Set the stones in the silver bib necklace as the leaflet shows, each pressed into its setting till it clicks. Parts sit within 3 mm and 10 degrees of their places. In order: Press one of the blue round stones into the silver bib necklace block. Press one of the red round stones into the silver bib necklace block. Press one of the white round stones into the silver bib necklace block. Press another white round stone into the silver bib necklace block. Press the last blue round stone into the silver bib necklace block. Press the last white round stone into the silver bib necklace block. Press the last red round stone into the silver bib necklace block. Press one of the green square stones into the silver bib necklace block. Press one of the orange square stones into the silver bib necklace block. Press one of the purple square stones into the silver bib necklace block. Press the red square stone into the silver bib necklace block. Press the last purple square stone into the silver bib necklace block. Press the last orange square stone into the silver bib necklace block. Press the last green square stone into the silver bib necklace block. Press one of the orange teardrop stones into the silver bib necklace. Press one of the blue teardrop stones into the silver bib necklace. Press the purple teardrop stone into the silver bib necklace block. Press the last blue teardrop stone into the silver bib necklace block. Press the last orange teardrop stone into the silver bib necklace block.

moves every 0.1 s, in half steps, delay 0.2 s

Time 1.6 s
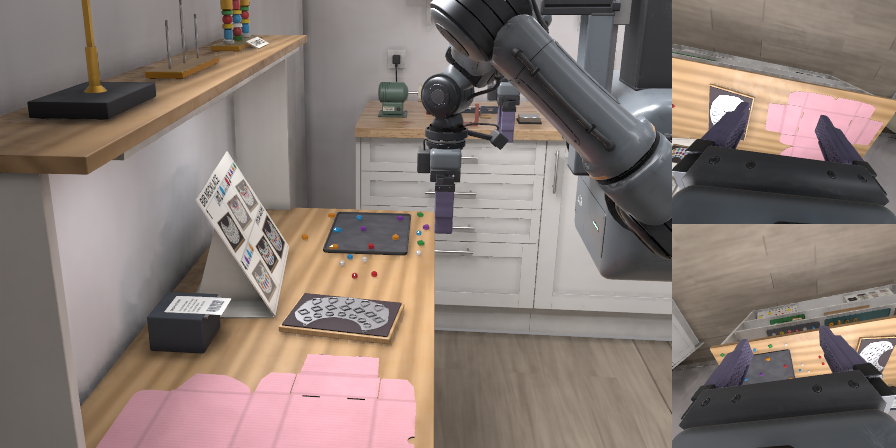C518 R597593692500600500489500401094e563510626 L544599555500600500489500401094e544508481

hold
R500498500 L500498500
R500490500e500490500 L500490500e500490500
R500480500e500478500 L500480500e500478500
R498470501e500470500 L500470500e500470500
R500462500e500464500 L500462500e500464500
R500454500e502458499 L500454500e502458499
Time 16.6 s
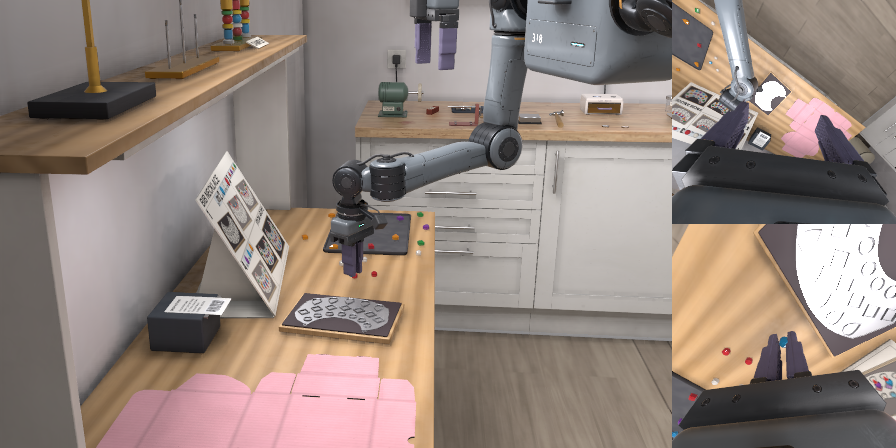C518 R507658640500600500438500422013e587592667 L544540607500600500531500405094e574449541

R500502401498438501500
R499502419498450501500
R500504438500462500500
R499506459500476500500
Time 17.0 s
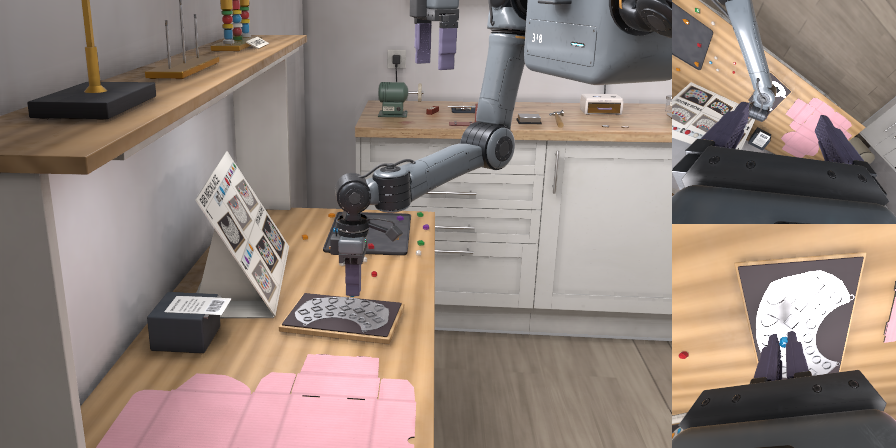C518 R507658612500600500492500400013e581590659 L544540607500600500531500405094e574449541

R500508475500486500500
R499508488498492501500
R498508494
R499508498500498500500
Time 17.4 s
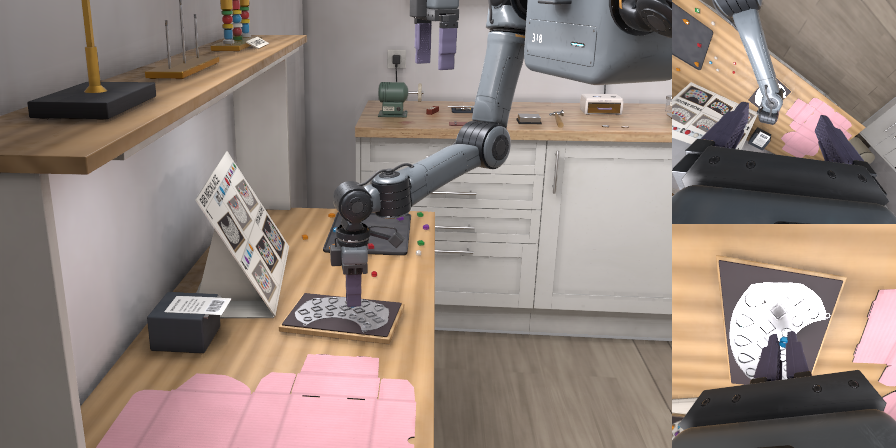C518 R507660604500600500509500400013e578588654 L544540607500600500531500405094e574449541

hold
hold
hold
hold
R500508500
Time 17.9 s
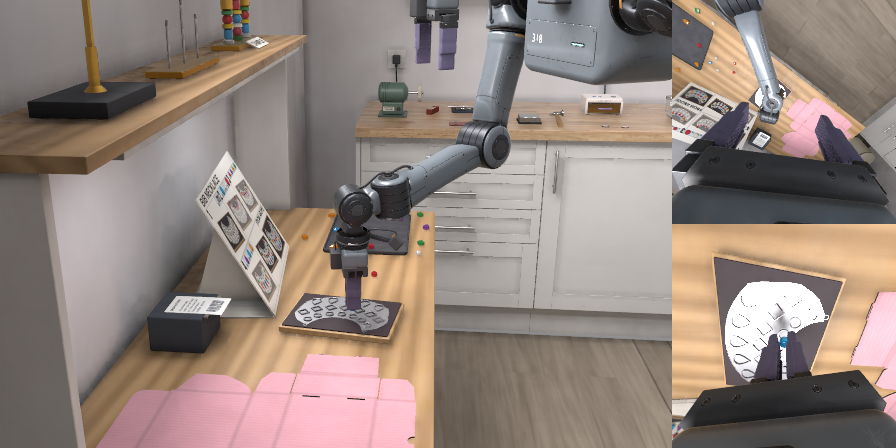C518 R507661603500600499511500401013e578588653 L544540607500600500531500405094e574449541

R500514500
R502512499
R502510499
R499510498
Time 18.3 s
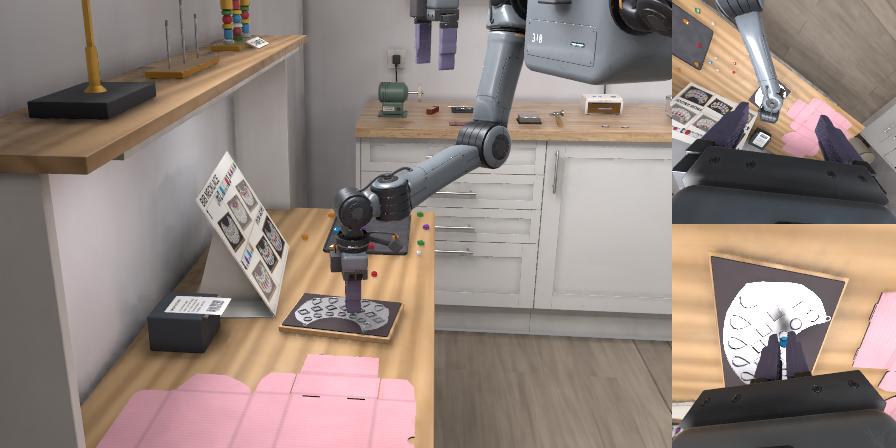C518 R507663603500600500511500401013e578588653 L544540607500600500531500405094e574449541

R498508499
R500506500
R498508501
R498508499
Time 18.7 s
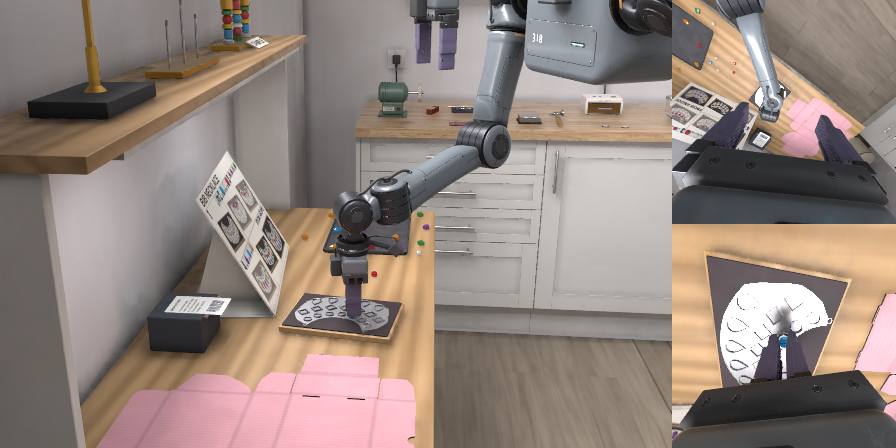C518 R507664603500600500511500401013e577588652 L545540608500600500531500405094e574449541

hold
hold
R498500499
R498496499
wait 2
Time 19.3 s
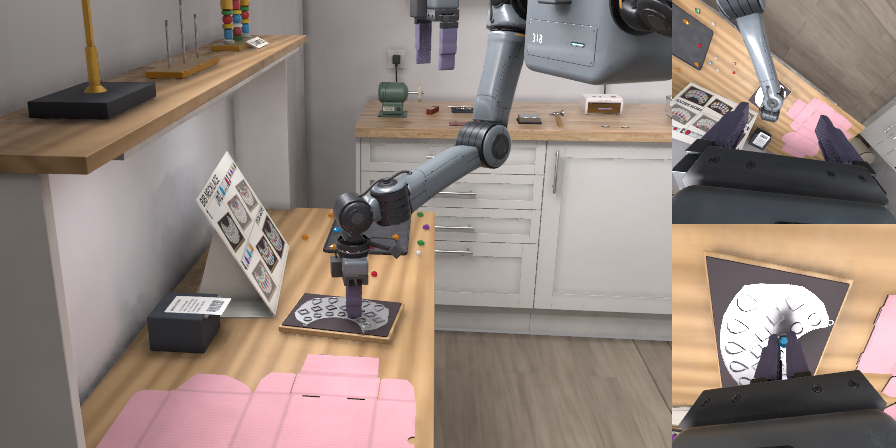C518 R507665603500600500511500401013e577588652 L545540608500600500531500405094e574449541

R497498497
R497500497500500500515
R497500497500500500504
hold
hold
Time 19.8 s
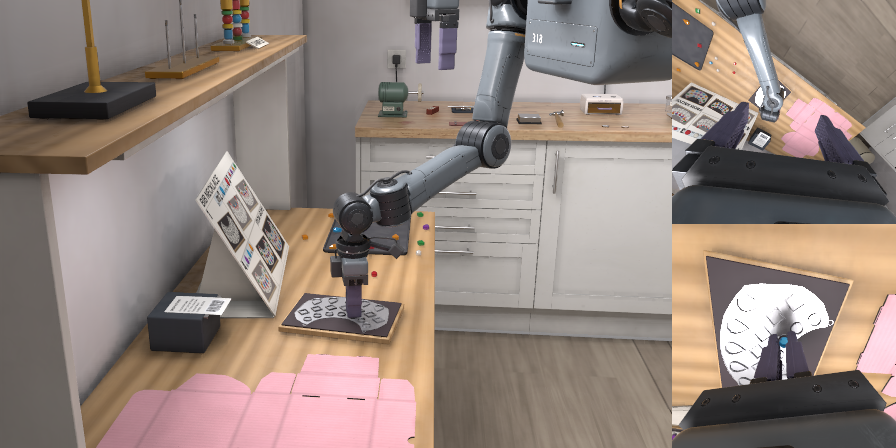C518 R507665603500600500511500401013e577587652 L545540608500600500531500405094e574449541

hold
hold
hold
hold
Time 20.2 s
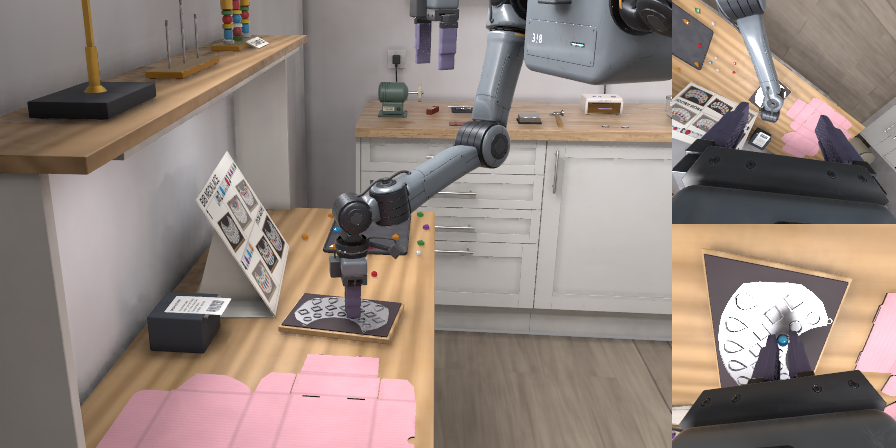C518 R506665603500600500511500401017e577587652 L544540608500600500531500405094e574449541

hold
R501488502
R501476504
R500470515500496500500
R500470531500488500507
R499480558500478500500
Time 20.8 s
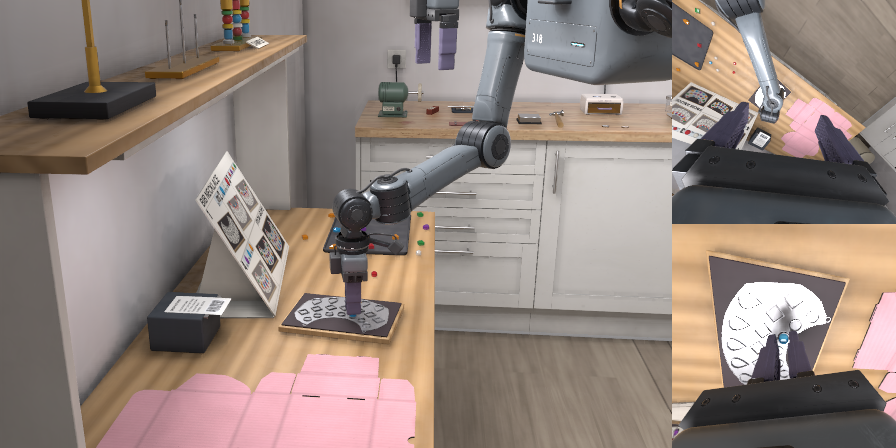C518 R507662603500600500510500401017e577588653 L544540607500600500531500405094e574449541

R500492583500470500500
R502498601500464500500
R501500610500458500500
R500506614500458500500
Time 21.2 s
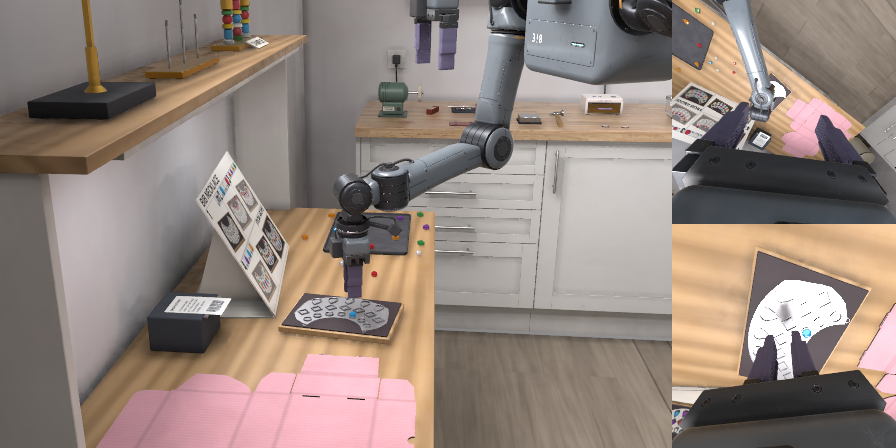C518 R507658615500600499526500403024e582591662 L544540607500600500531500405094e574449541

R500512614500458500500
R499518612500458500500
R499520610500458500500
R499520596502464499500
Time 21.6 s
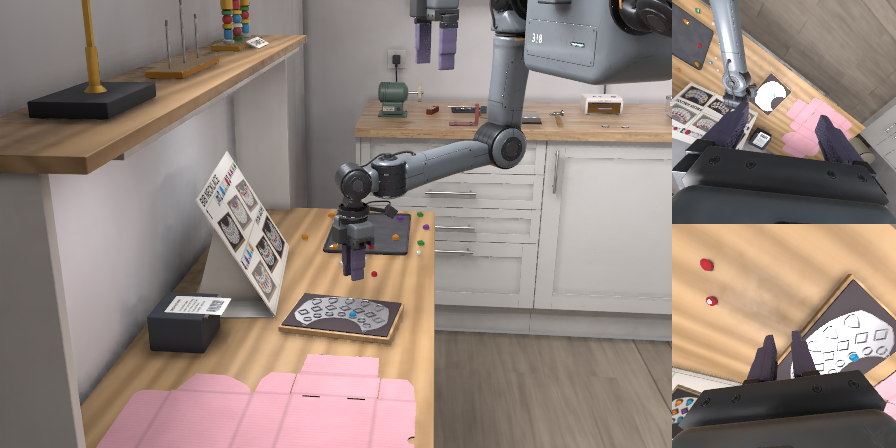C518 R507659640500600499555499417024e591592672 L544540608500600500531500405094e574449541

R501520579502470499500
R499518556500478500500
R500514537500486500500
R501508520
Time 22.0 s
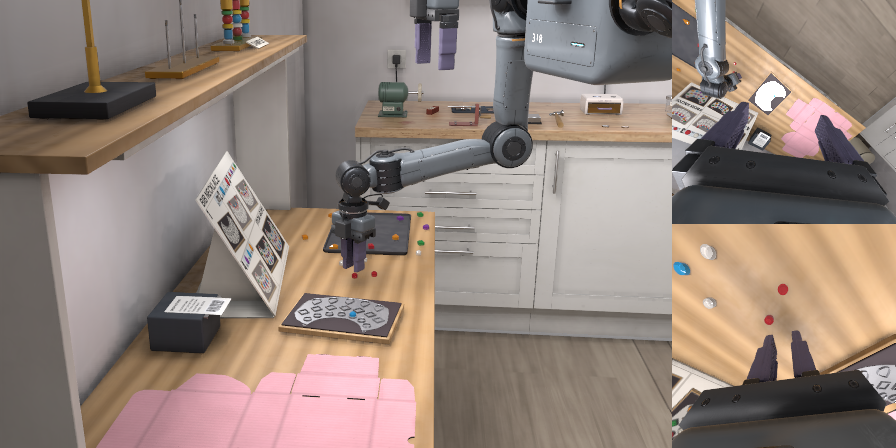C518 R507663661500600499576499435024e595592675 L544540608500600500531500405094e574449541

R501504510501498502500
R501504502
R500502500500500500500
hold
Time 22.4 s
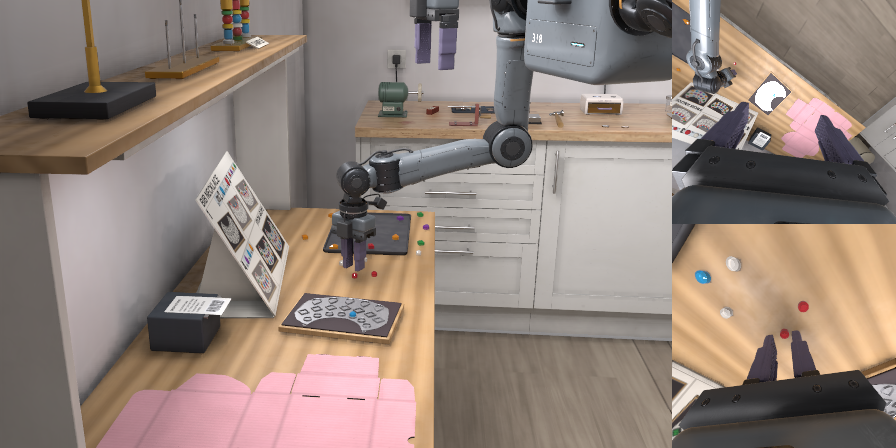C518 R507665667500600499581500441024e595592676 L544540608500600500531500405094e574449541

hold
hold
R501510498
R501518498
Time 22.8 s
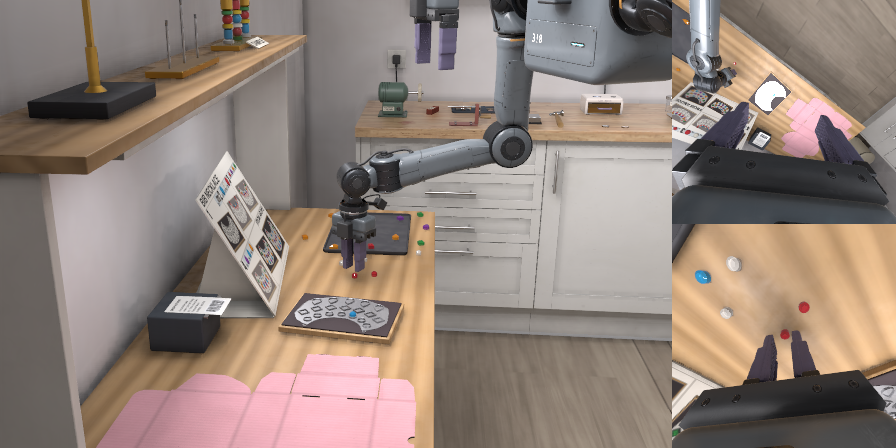C518 R507666667500600499581500441024e595592676 L544540607500600500531500405094e574449541

R502518499
R500516500
R500510500
R500506500
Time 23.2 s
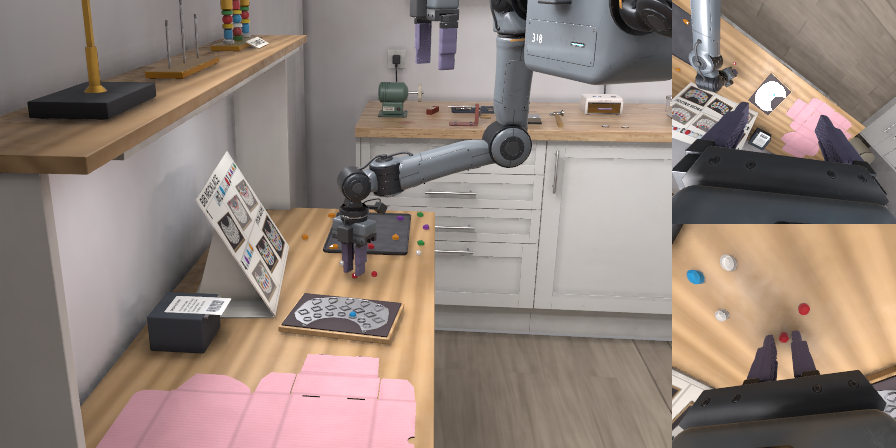C518 R507668667500600499580500441024e595592676 L544540607500600500531500405094e574449541

hold
hold
R500500500500500500476
hold
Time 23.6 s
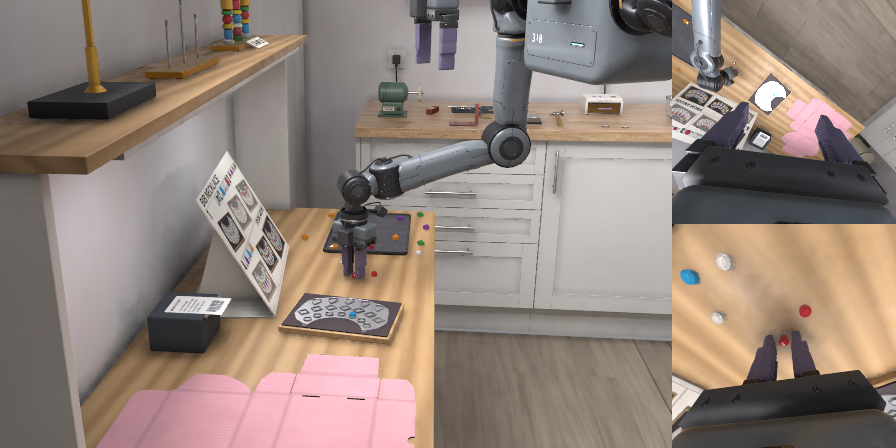C518 R507670667500600499581500441024e594592676 L544540607500600500531500405094e574449541

hold
hold
hold
hold
hold
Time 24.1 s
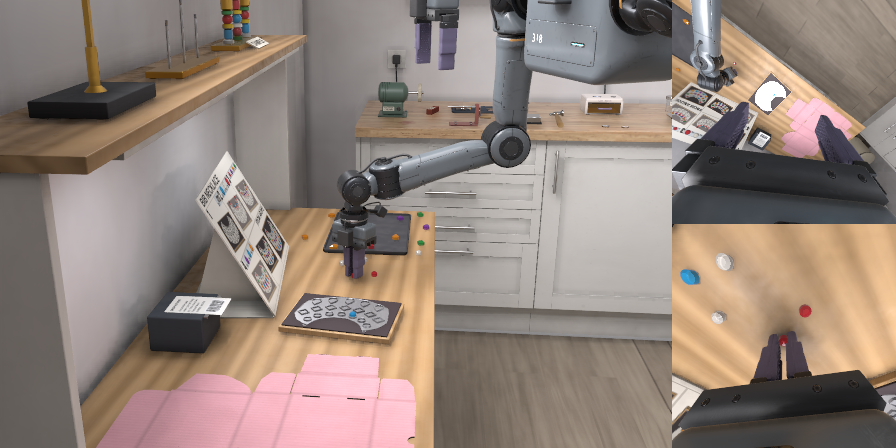C518 R507670667500600499580500441013e594592676 L544540607500600500531500405094e574449541

hold
R500488500
R499476498
R502470485
R503468466
R504470437500498500500
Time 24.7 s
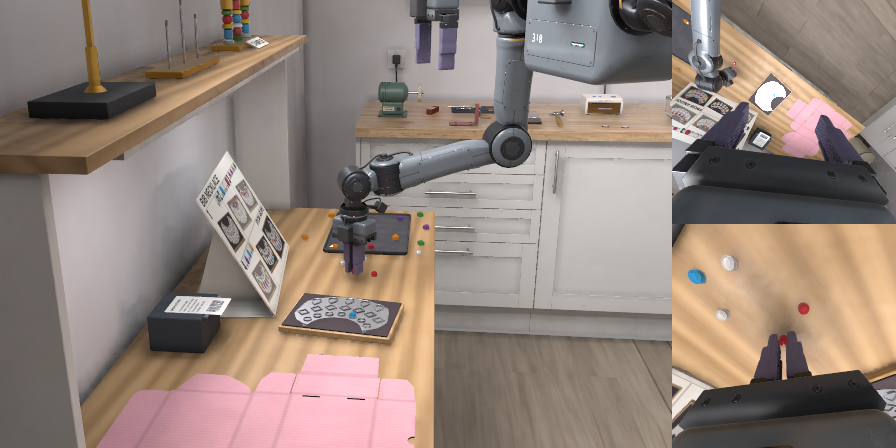C518 R507667666500600499580500441013e595592676 L544540608500600500531500405094e574449541

R503472412
R504474393
R509480381500498500500
R512488377
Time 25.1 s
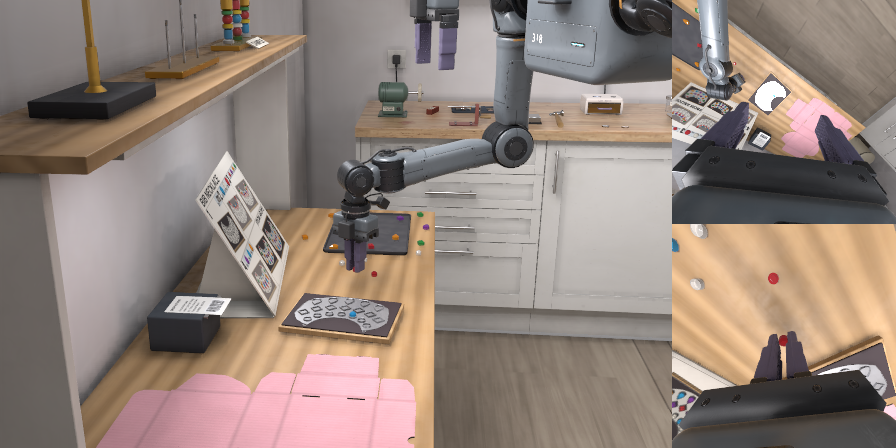C518 R508660651500600500581500441013e595592675 L544540608500600500531500405094e574449541

R512494377499498498500
R513496378
R513498380498498501500
R510502390
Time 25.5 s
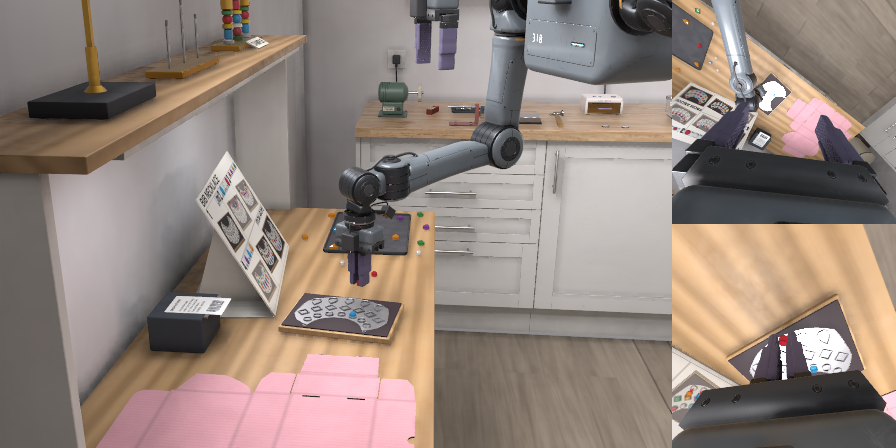C518 R510658624500600500582500443013e588592671 L544540608500600500531500405094e574449541

R505504405
R504504424500498500500
R506506445
R505508464
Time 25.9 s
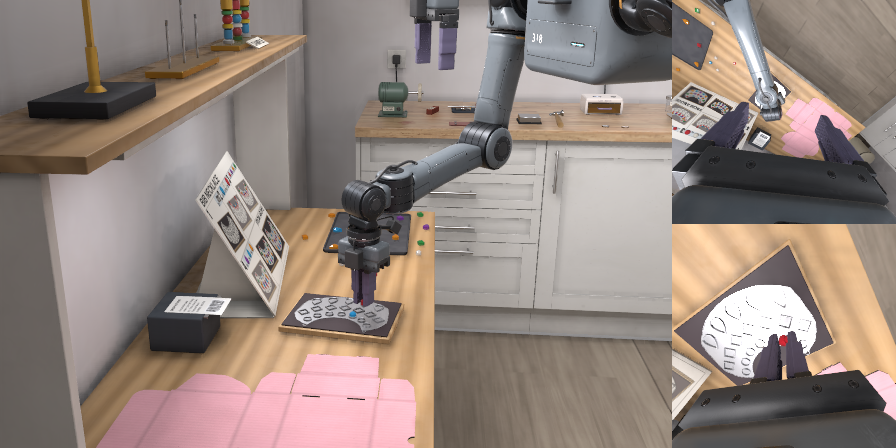C518 R512658601500600500582500443013e580590661 L544540607500600500531500405094e574449541

R503510479
R501508487
R500508494
hold
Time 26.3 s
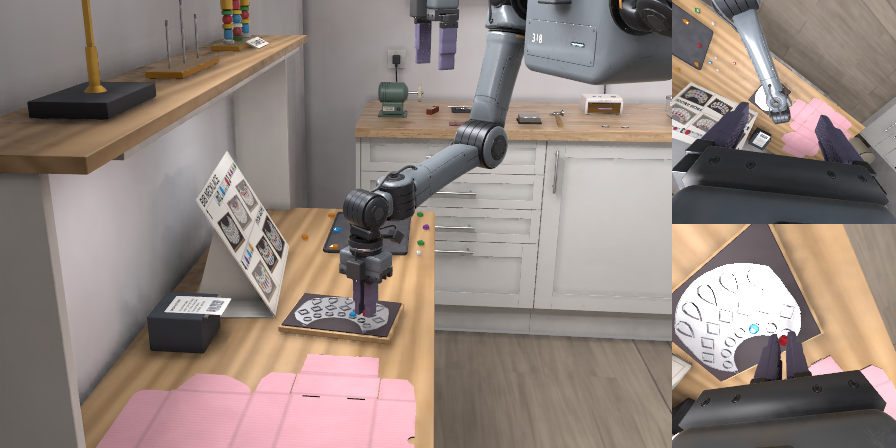C518 R513660593500600500583500444013e577588655 L544540607500600500531500405094e574449541

R500502500
R500502500
hold
hold
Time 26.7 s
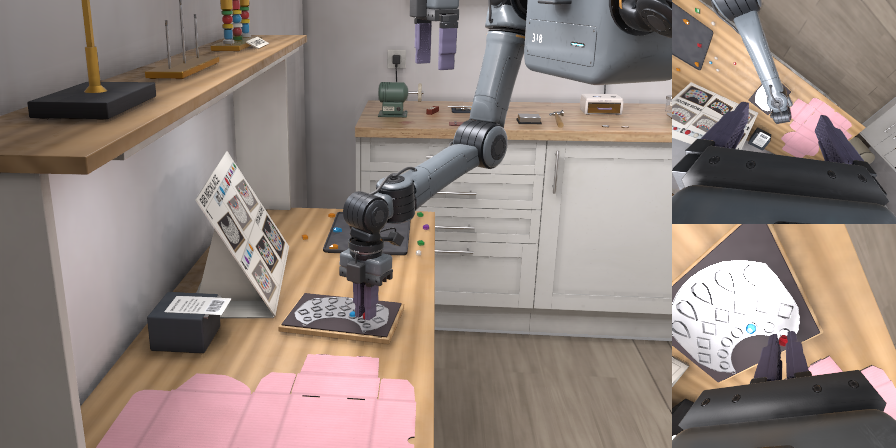C518 R513661593500600500583500444013e576588654 L544540608500600500531500405094e574449541

hold
R502506499
R502512499
R502514499
R499512498
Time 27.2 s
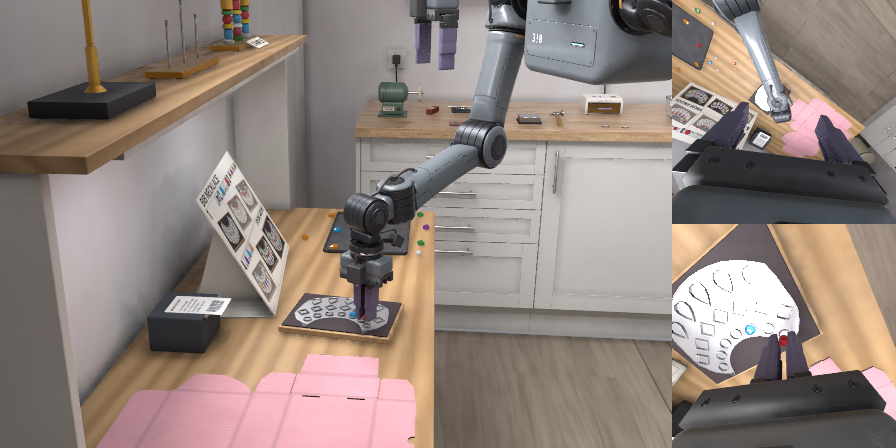C518 R513662593500600500583500444013e576588654 L544540607500600500531500405094e574449541

R499512498
R499508498
R500506500
R500506500
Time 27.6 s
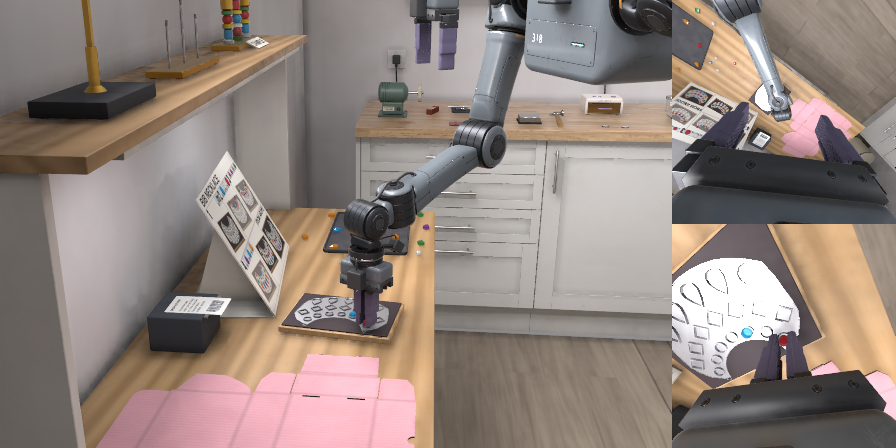C518 R513665593500600500583500444013e576588654 L544540607500600500531500405094e574449541

R500506500
R499506498
hold
hold
R499504498
R500502500
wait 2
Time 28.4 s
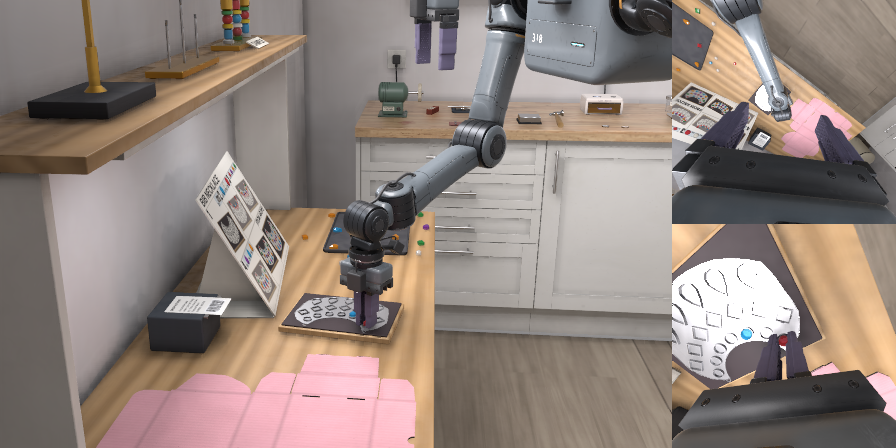C518 R513666593500600500583500444013e575587653 L545540608500600500531500405094e574449541

hold
R501504498500500500514
R501504498500500500505
hold
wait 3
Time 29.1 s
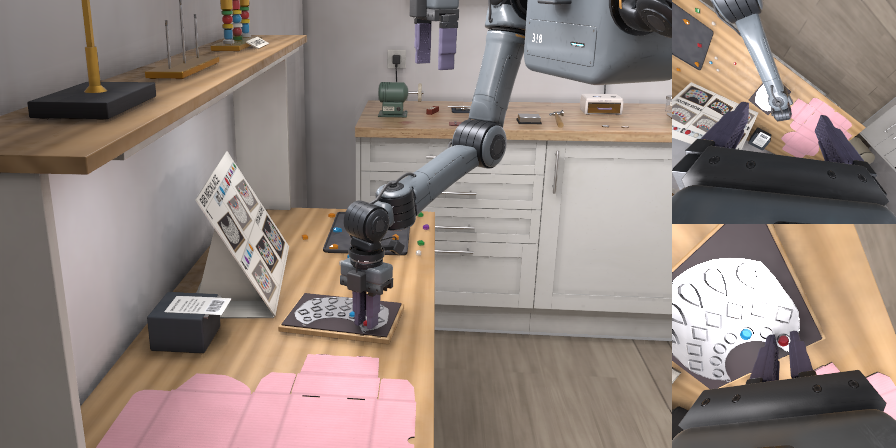C518 R513666593500600500583500444019e576587653 L544540608500600500531500405094e574449541

hold
R500504500
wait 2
R500492500
R501480502
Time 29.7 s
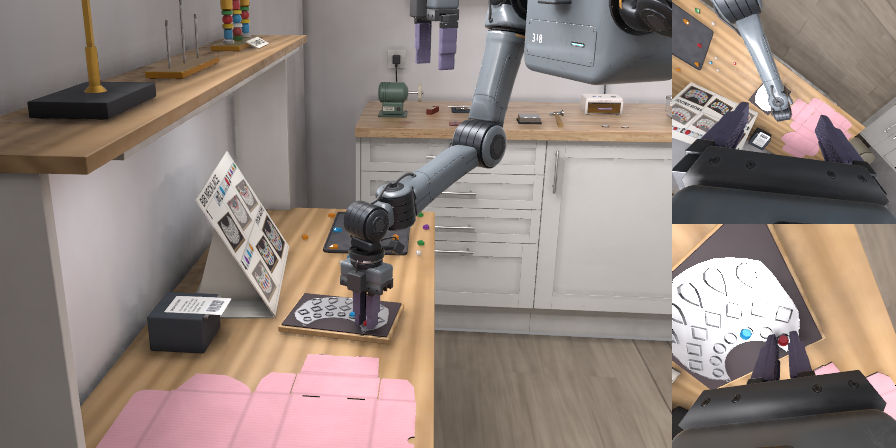C518 R513666592500600500583500444017e575587653 L544540608500600500531500405094e574449541

R498470515500496500500
R496470532500492500507
R492478562500484500500
R491488588500478500500
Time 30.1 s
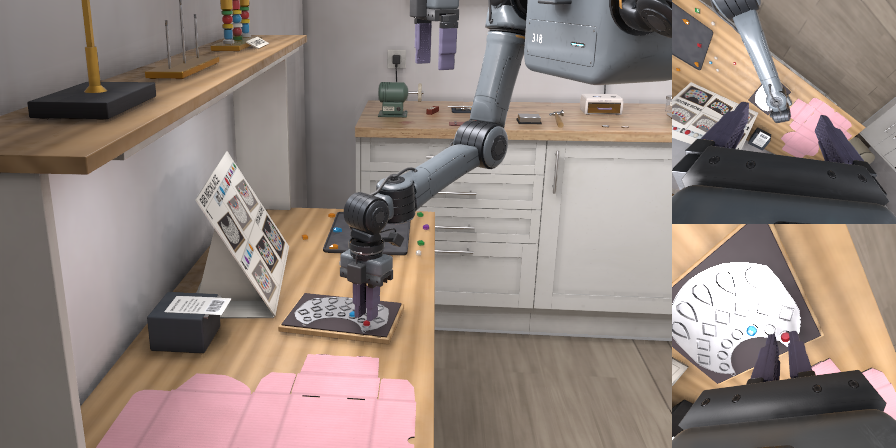C518 R513661595500600500584500446018e577588655 L544540607500600500531500405094e574449541

R484494610500474500500
R480496619500470500500
R479498622500470500500
R479500622500470500500
